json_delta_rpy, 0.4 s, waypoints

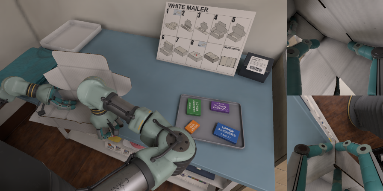R 420 -129 897, -1 -1 -100, -51 86 -1, 13, tips 0 -14 141, 10 2 140, -11 15 142. L 495 102 905, 37 -81 -46, 9 52 -85, 70, tips 0 38 145, 39 -22 146, -41 -23 147. Base. Camera 169 -425 1511, 58 30 -76, 40 -91 -6

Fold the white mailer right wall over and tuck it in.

{"right": {"position": {"x": 0.4, "y": -4.0, "z": -2.8}, "rotation": {"roll": 0.3, "pitch": -0.1, "yaw": 0.0}, "grip": 0.00, "thumb": {"thumb_x": 0.0, "thumb_y": 8.5, "thumb_z": -2.6}, "index": {"index_x": -11.0, "index_y": -9.2, "index_z": -5.3}, "middle": {"middle_x": 11.0, "middle_y": -6.4, "middle_z": -4.5}}, "left": {"position": {"x": 2.5, "y": -1.0, "z": -17.2}, "rotation": {"roll": -1.1, "pitch": -0.8, "yaw": -0.7}, "grip": 0.66, "thumb": {"thumb_x": 0.0, "thumb_y": 43.6, "thumb_z": -2.9}, "index": {"index_x": 0.3, "index_y": -0.2, "index_z": 0.0}, "middle": {"middle_x": 12.5, "middle_y": -1.0, "middle_z": -1.0}}, "base": {"forward": 0.3, "left": -0.3, "turn_left": 0.0}}
